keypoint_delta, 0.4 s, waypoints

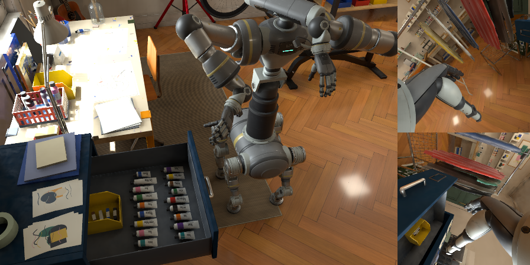R 35 796 837, -87 42 -25, 24 -6 -97, 81, tips 13 -10 103, 18 89 104, 3 90 105, -11 90 102, -24 88 86. L 419 669 949, 0 100 0, -22 0 98, 81, tips 13 10 103, 18 -89 104, 3 -89 105, -11 -90 102, -24 -88 86. Camera 1081, 0 69 73, 100 1 0

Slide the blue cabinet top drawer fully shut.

R499507504495483515487495512t500500500 L500500500
